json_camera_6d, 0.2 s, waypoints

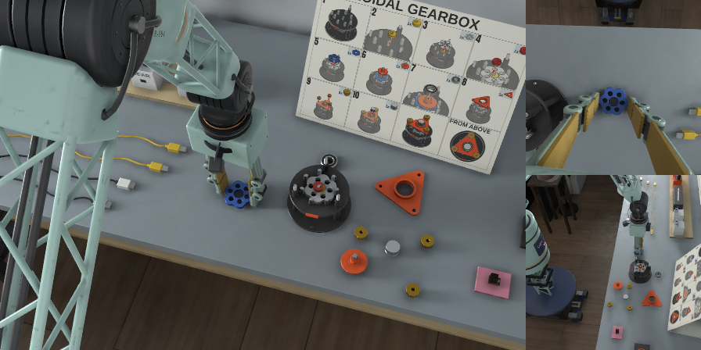R -49 26 1361, 6 51 86, -92 -31 25, 61. Camera 1204, -6 -51 -86
{"arm": {"position": [-0.049, 0.026, 1.361], "rotation": [-0.391, 0.801, -0.453, -0.919, -0.310, 0.245], "gripper": 0.061}}

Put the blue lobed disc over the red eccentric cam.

{"arm": {"position": [-0.049, 0.023, 1.355], "rotation": [-0.391, 0.801, -0.453, -0.919, -0.310, 0.245], "gripper": 0.050}}
